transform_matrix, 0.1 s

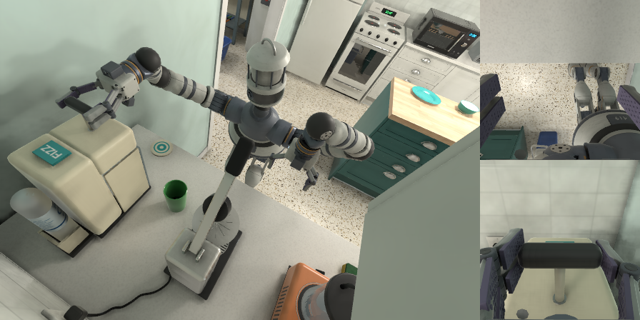R 608 -280 397, 99 0 -12, 0 -100 0, 79. L 340 221 218, 0 0 -100, 0 -100 0, 120. Camera 813 171 782, -61 -16 -78, -46 87 18
right matrix: 0.125 0.003 0.992 0.608 0.003 -1.000 0.003 -0.280 0.992 0.003 -0.125 0.397; gripper: 0.079
left matrix: 1.000 0.001 0.001 0.340 0.001 -1.000 -0.001 0.221 0.001 0.001 -1.000 0.218; gripper: 0.120

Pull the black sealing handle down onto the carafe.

right matrix: 0.136 0.002 0.991 0.607 0.002 -1.000 0.001 -0.281 0.991 0.002 -0.136 0.391; gripper: 0.069
left matrix: 1.000 0.000 0.001 0.340 0.000 -1.000 -0.001 0.220 0.001 0.001 -1.000 0.218
